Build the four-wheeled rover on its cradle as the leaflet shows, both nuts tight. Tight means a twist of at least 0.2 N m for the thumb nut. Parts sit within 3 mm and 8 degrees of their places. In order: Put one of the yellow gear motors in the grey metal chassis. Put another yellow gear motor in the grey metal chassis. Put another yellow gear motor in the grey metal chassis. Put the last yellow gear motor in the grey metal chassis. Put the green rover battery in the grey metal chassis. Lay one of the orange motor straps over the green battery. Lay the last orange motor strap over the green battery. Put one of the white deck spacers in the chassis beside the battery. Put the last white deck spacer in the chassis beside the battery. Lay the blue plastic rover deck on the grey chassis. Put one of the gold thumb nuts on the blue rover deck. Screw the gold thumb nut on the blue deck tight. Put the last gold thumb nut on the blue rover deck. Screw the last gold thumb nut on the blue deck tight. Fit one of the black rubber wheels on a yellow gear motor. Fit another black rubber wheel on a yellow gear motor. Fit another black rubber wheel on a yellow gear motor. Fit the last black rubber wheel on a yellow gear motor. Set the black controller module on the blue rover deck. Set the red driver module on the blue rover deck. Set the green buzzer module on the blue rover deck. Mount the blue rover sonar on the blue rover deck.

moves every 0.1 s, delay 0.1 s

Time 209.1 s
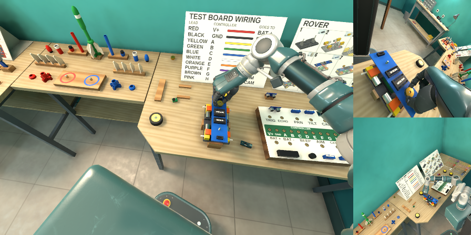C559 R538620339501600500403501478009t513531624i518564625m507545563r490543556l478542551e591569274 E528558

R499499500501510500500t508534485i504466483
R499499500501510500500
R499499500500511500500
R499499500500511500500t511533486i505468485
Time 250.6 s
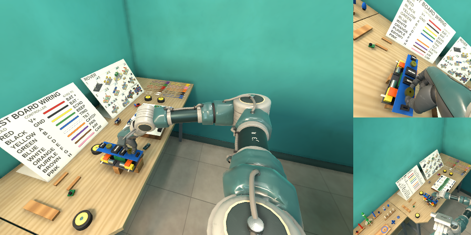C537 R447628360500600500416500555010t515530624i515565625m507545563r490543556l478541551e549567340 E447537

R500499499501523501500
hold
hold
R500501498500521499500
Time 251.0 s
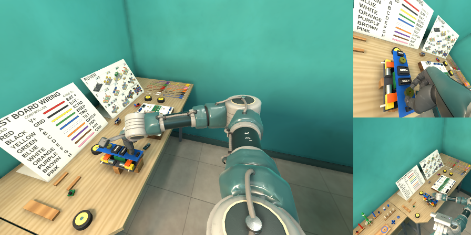C537 R447628360499600500441499581010t516530624i515565625m507545563r490543556l478541551e545569342 E447537

R500501498500541499500
R500501498500549499500t501515495i503484495
R500501498500550499500e456507507
R500501499501550499500
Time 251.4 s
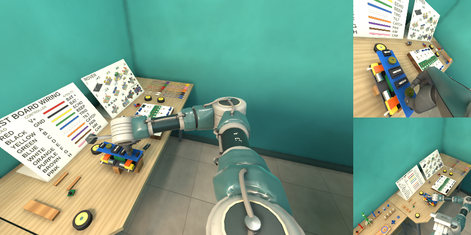C537 R447628360500600500485500599010t516530624i515565625m507545563r490543556l478541551e534572344 E447537

R500500498501547499500
R501500498500530499500
hold
R501500499500502500500
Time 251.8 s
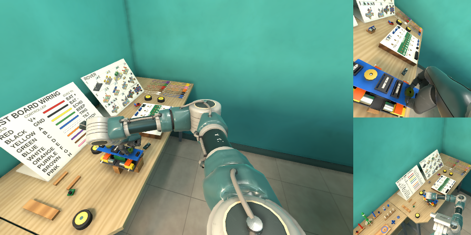C537 R447628360500600500544500590010t515530624i516564625m507545563r490543556l478541551e518575345 E447537

hold
hold
R500500498t501512497i501489497
R501499497500496500500t500504499i500496499
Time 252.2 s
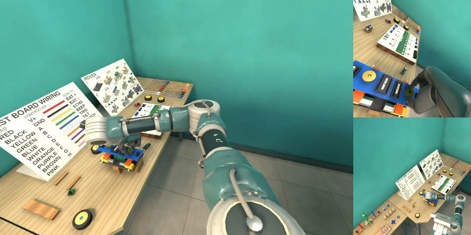C537 R447628360500600500546500589010t516530624i516564625m507545563r490543556l478541551e518575345 E447537

R501498498500476500500t500499500i500501500
R500497499499454500500t500498500
R500496499499443500500t500498500i501501500e551487496
R500498499500441501500t500498500i501501500e554484493
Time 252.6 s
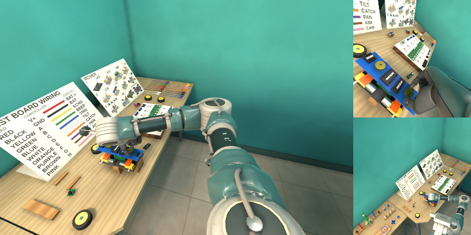C537 R447627360501600499503501600013t516528624i516567625m507545563r490543556l478541551e526573345 E447537

R500499498500442501500t500497500i501502500
R500499498500444501500i500502500
R499498499500450502500
R500498500500457502500
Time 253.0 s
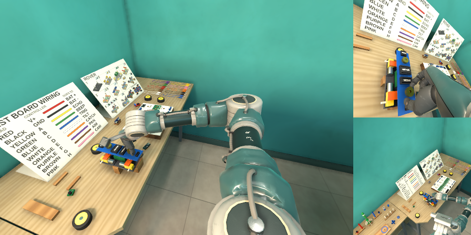C537 R447627360502600500428501570017t516525624i516569625m507545563r490543556l478541551e545568342 E447537

R500498499500461501500
R499498499500462501500
R499498500499463501500m500499502r500499501l500499501
R500499500499463501500t499499500i499500500m500499506r500497503l500499504
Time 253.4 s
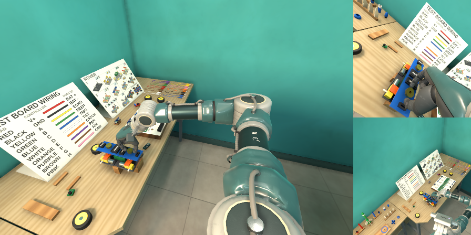C537 R447627360501600500402501519017t516525624i516569625m507545563r490543556l478541551e550567340 E447537

R500499499500461501500i499501500m500498507r500498506l500499503
R500499498500458501500m500499507r500500505l501499506
R499499498500455500500m500500505r500500503l501499504e471505508
R499499498500449500500r500500502l501499504
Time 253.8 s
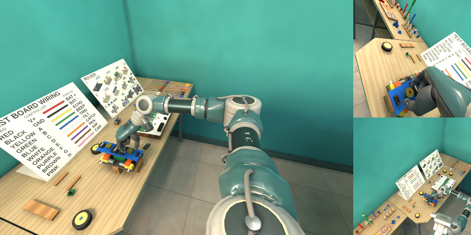C537 R447627360500600500408500462018t515524624i515570625m507543571r490541562l478540557e544569342 E447537

R499498498500444500500m499500502r500500502
R500500498499441500500m499500502r500500502
R500499498500440500500r500500502e440504503
R500499498500440499500r500500502
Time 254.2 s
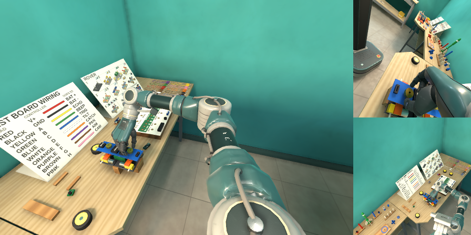C537 R446627360499600500465499406018t515524624i515570625m506543574r490540565l479539559e525572345 E447537

R500499498501444499500
R501501498500463499500e466496497
R501502499501485498500
hold
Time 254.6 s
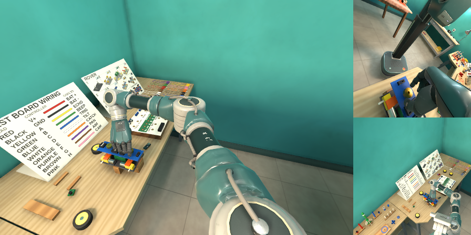C537 R447627359499600499530499405018t515524624i515571625m506543574r490540566l479539560e507572344 E447537

R501501499
hold
R500500498500500500500
R500499499t500501500i500498500
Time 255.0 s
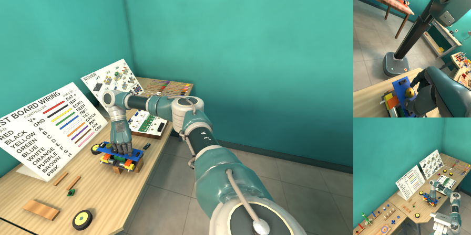C537 R447628360500600500530500405018t515524624i515571625m506543574r490540566l479539560e505571344 E447537

Rt500507500i500492500
R500498499t500501500i500498500
Rt500507499i500492498m500500499r500500499l500500499
Rt501514497i502486496m500500497r500500497l501500497
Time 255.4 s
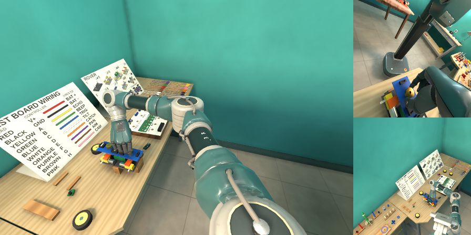C537 R447628360500600500530500405013t515527624i515567626m506543574r490540566l479539560e505571344 E447537

Rt502520494i503480493
R501499498500502500500i503482494m500500497r500500497l501501497
R501499498500520500500t501519494i502482494m500500497r500500497l501500497
R501499499501540500500m500500497l500500498
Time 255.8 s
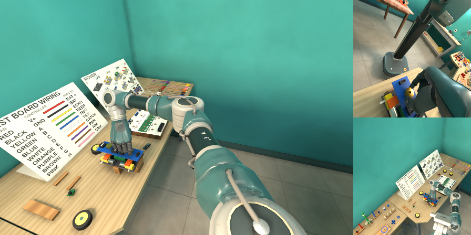C537 R447628360500600500526500404009t516529624i516564625m506543571r490540562l479539556e506571344 E447537

R501499499501550500500m500500497r500500497l500500498
R500500499500553501500t503519494i503482494m500500497l500501498
R500500499500554501500m500500497r500501497l500501498e552497498
R501499499500553500500
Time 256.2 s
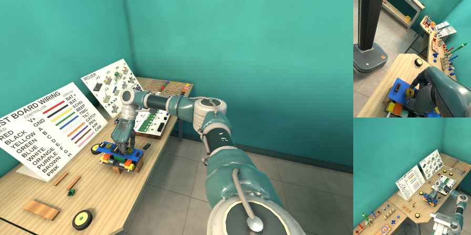C537 R446628360500600500455500411009t514529624i515564625m506543567r490540559l479540553e522573345 E447537

R501500499501553500500m500500497r500501498l500501498
R501500499501553501500
R501500498501548501500
R501500498500542501500m500502499r500501499l500501500
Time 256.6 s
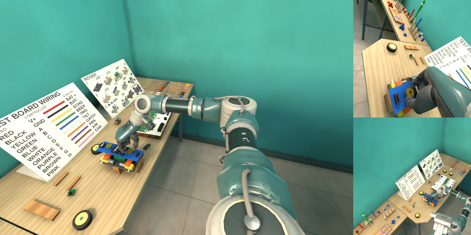C537 R446628360501600500405501468009t514530624i515564625m506543564r490541557l478541551e542570343 E447537

R501500499500538500500
R501500499501537500500
R501500498501537499500
R501500498501538499500
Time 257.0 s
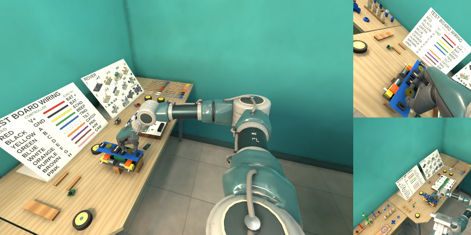C537 R447628360500600499403500524010t514530624i515564625m506545563r490542556l478542551e550568340 E447537

R501501498501540500500
R501500498501543500500
R501500498501547499500e475505508
R500500499501551499500
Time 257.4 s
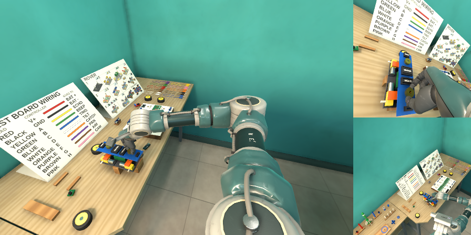C537 R447628360499600499434500575010t514530624i515565625m506545563r490542556l478542551e548569341 E447537

R500500499501553499500
R501500498501554498500
R501500498501554498500e449512505
R500499498501552498500
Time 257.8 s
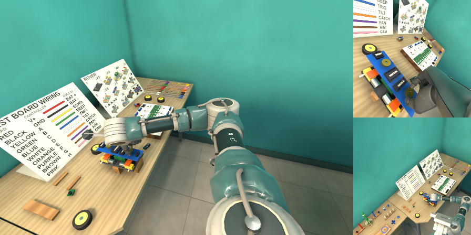C537 R447628360499600500505501600010t515530624i515565625m506545563r490542556l478542551e531573345 E447537

R500499498500536498500
R501499498500515498500
R501499498t505518494r499501499
hold
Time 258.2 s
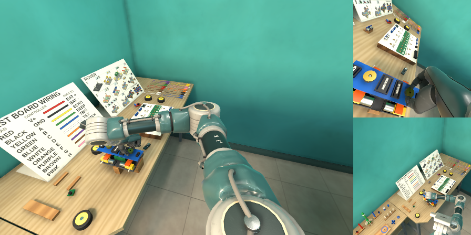C537 R447628360500600500546500589010t515530624i515565625m506545563r490542556l478542551e518576345 E447537

Rt503515495i503484495r500501500
R500499498500500500500t500507498i501493498
R500499498500499500500t499500500i499500500r500499500
R500498499500480500500t499499500i500501500r500499500
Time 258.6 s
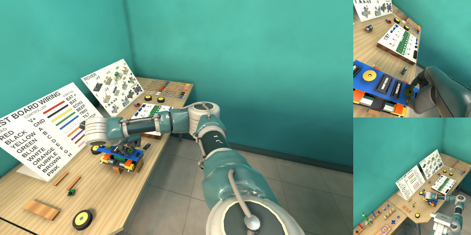C537 R447628360500600500545500589011t516530624i515565625m506545563r490543556l478542551e518576345 E447537

R501497499500457500500t499498500i500501500e540486501
R501496499500445501500t499498500i500501500
R501498499499442501500t499497500i500503500
R500499499499442500500i500502500
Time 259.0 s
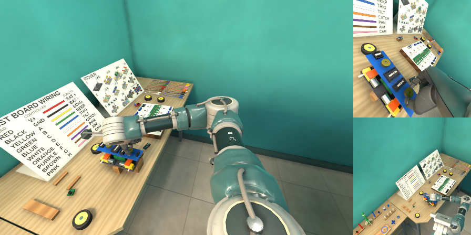C537 R447626360500600500485500599014t515527624i515568625m506545563r490542556l478542551e531572345 E447537

R500499499500444501500t500497500m500499502r500499502l500499501
R499499499500450502500m500499506r500499504l501498503
R500499499500457501500m500498507l501497504
R500499499500460501500i500501500m500498505r500499506l501499505e512493496
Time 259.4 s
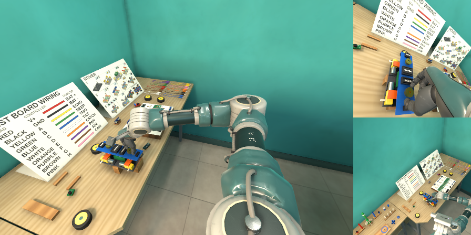C537 R446627360501600500420501560018t515524624i515570625m506544567r490541559l478540553e547568341 E447537

R500499500499462501500m500499504
R499499500499462501500r500500504l500500503
R499499499499462501500
R499499499500461501500m500501501
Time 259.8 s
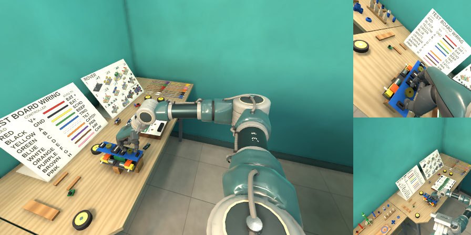C537 R446627360501600500400501508017t515524624i515570625m506542572r490540565l479539558e549567340 E447537

R500499499500458501500m500501502
R500499498500454500500r500500501l500500501
R499499498500449500500e460508509
R499499498499445500500
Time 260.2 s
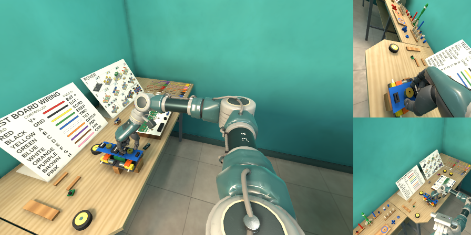C537 R446627360500600500415501447018t515524624i515571625m506543573r490540565l478539559e541570343 E447537

R499498498499442500500m500500501
R500499498500440500500e440504503
R500499498501440500500
R501499498501442499500
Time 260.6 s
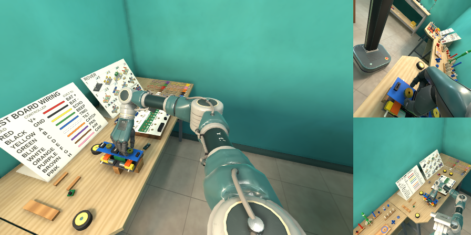C537 R446627360499600500485500401018t515524624i515571625m506543574r490540566l478539559e519573345 E447537

R501500498500460498500
R501502499e482497498
R502503500501497499500
R501501499
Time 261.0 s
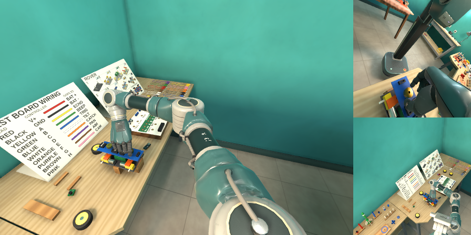C537 R447628360500600499530499405018t515524624i515571625m506543574r490540566l478539559e506572344 E447537

hold
hold
Rt500501500i500498500
R501499498501500500500t500506500i500493500
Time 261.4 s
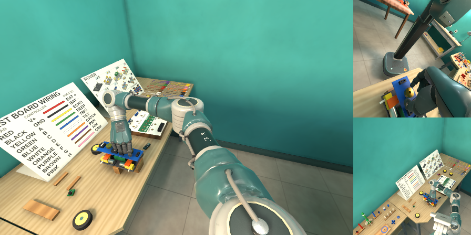C537 R446628360500600500530500405018t515524624i515571625m506543574r490540566l478539559e505572344 E447537

Rt500502500i500496500
R500499499t501506499i501494498m500500499r500500499l501500499
R500499499t501512497i501489496m500500497r500500497l501500497
R500499499500504500500t502519494i503482494
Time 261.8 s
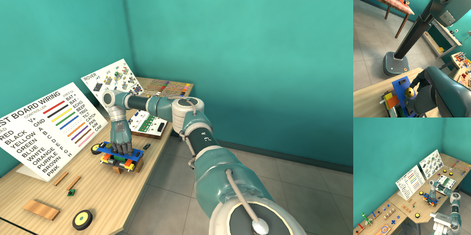C537 R446628360500600500530500405011t515528624i516565625m506543574r490540565l479539559e505572344 E447537

R501499499500522500500m500500497r500500497l501500497
R501499499501541500500t502517495m500500497r500500497
R502499499501551500500m500500497l500500498
R502499499500553500500m500500497r500500497l500500498e548500501
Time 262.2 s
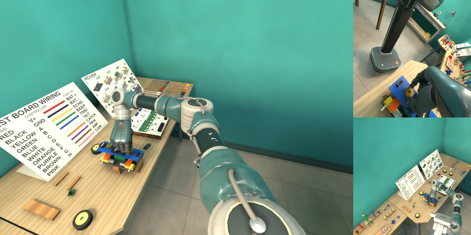C537 R446628360500600501491501400009t513530623i517564625m506543569r490540561l479539555e512573345 E447537

R501499499500554501500i501484495m500500497l500501498
R501499498500554501500t505517495m500500497r500501497l500501498
R502499498500554501500e548490493
R501500498500553501500t505517495m500501497l500501498
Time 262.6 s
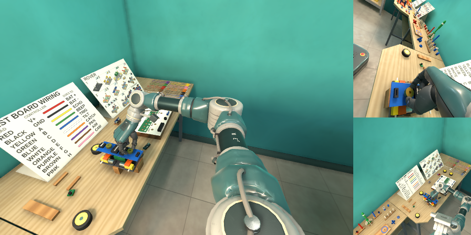C537 R446628360501600500423501436009t513530623i515564625m507543566r490541558l479540553e533572344 E447537

R501499498500548501500t506517495r499501498
R501500497500542501500
R501500497501539500500
R501500497501538500500m500501499r500502499l500501500
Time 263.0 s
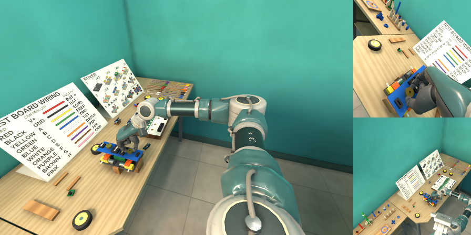C537 R446628360500600500400500499010t514530624i515564625m507544563r490542556l478541551e547568341 E447537

R501500497500538500500
R501500496500538500500
R500500497501541500500
R500500497501544500500
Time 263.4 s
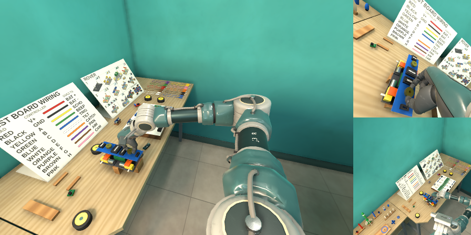C537 R447628360500600500415500552010t515530624i515565625m507545562r490543556l478542551e550567340 E447537

R500500497501548499500
R499500497500552499500
R499500497501554500500e454512509
R499500497501554499500
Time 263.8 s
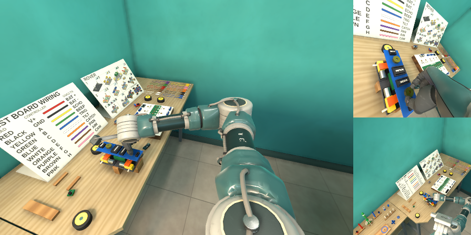C537 R447628360500600499471501596010t515530624i515565625m507545562r490543556l478542551e540571343 E447537

R499499498501553499500
R499499498501550499500e453511501
R499499498501532499500
hold
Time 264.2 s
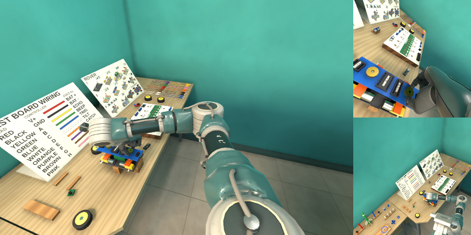C537 R447628360500600500542500591010t515530624i515565625m507545562r490543556l478542551e521576345 E447537

R500499498
hold
Rt502512496i502487496
Rt501504499i501495499
R500499498500496500500t500499500i500501500
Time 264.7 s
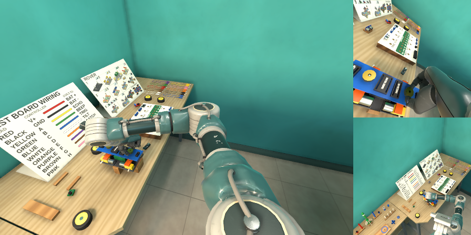C537 R447628360500600500545500589010t515530624i515565625m507545562r490543556l478542551e518577345 E447537

R500497499500476500500t500499500i500501500
R500495500499454500500t500498500i500501500
R501496500499443500500t500497500i500501500e552484497
R501498499500442500500i500502500e553483494
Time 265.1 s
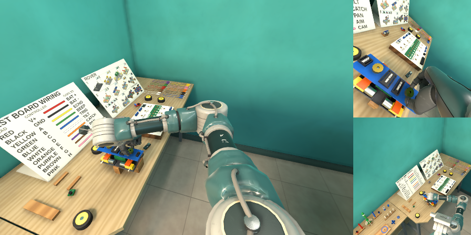C537 R447627360500600500513500599013t515528624i515567625m507545562r490543556l478542551e527575345 E447537

R500499498500443501500t500498500i500501500m500500501r500500501
R500499498499445501500t500498500i500501500m500499505r500499502l500500503
R500499499500451501500t500498500i500501500m500499506r500498506l501498505
R500499500500458502500t500498501m500500506r500499503l501497504
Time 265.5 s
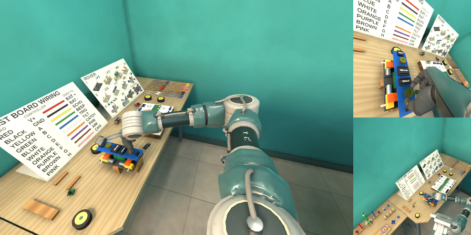C537 R446626360501600500435501576016t515525624i515569625m507545564r490543557l478542552e545568342 E447537

R500499500499461501500m500501504r500497504l501498504
R500498500499462501500i500501500m500500502r500498504
R499498499500462501500m500500502
R500499499500462501500m500500502l500500502
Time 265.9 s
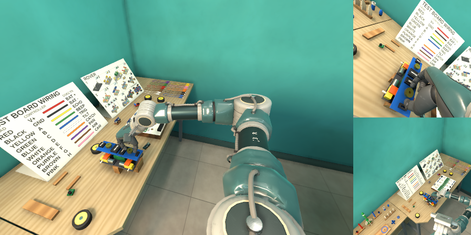C537 R446626360501600500403501526019t515523625i515570625m507545570r490540563l479539557e550567340 E447537

R500500499500460500500r500500502
R500499499500457500500m500500502e477504507
R499499498499454500500r500501501
R499499498499449500500
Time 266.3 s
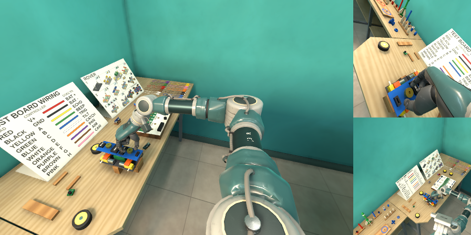C537 R446627360501600501405501468019t515523625i515571625m507544572r490539565l479539559e544569342 E447537

R500500498500443500500m499499501
R500499498500441500500e442506506
R500499498500441500500
R500499498500441499500m500500501
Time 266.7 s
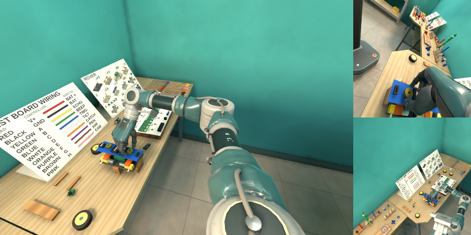C537 R446627360499600500457500410019t515523625i515571625m506544574r490540566l479539559e524573345 E447537

R501499498500444499500e449497496
R501501498501465499500
R501503499501487499500
hold
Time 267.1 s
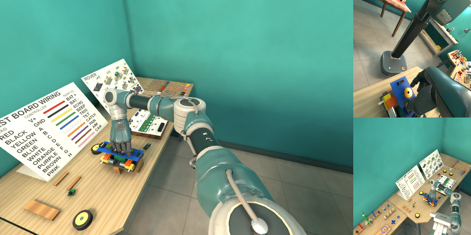C537 R446627360499600499528500404019t515523625i515571625m506543574r490540566l479539559e507572344 E447537

R501501499501500499500
hold
hold
R500499499t500504500i500498500
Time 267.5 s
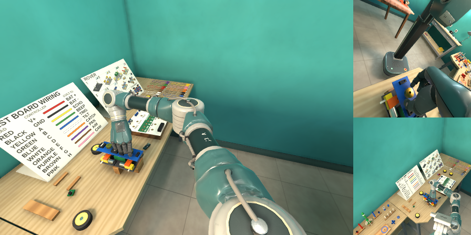C537 R446628360500600500530500405019t515523625i515571625m506543574r490540566l479539559e505573344 E447537

Rt500506500i500492500
Rt500506500i500490500
Rt500505500i500495500
Rt500504499i500497499
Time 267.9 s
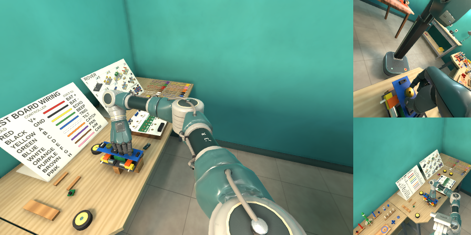C537 R446628360500600500530500405012t515528625i515566626m506543574r490540566l479539559e505573344 E447537

R501499499500503500500t501511497i502490497m500500498r500500498l500500499
R501500499500521500500t502518494i503482494m500500497r500500497l501500497
R501500499501541500500t502520493i503480493m500500497r500500497
R501499499501552500500t502520493i503480493m500500497r500500497l501501497e545500503
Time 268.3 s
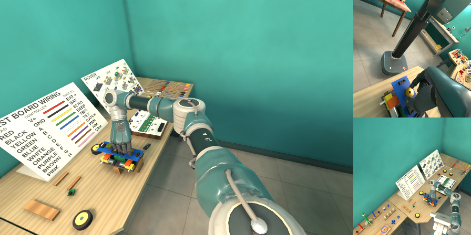C537 R447628360500600500518500402009t515530624i516564625m506544573r490540564l479539558e508573344 E447537

R501499499500554500500m500500497r500500497
R501499499500553501500m500500497r500500497l500500498
R501500499501553501500m500500497r500500497l500500498
R501500499501554501500
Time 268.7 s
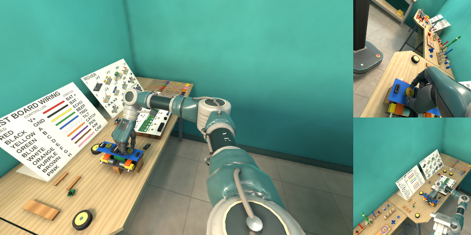C537 R446628360501600500445501417009t513530624i516564625m506544569r490540560l479540555e528573345 E447537

R501499498500553501500t504519494m500500497r500501498l500501498
R501500498500548501500
R501500498501542500500t505520494m500500497r499501498l500501498e522489494
R500500498501539500500
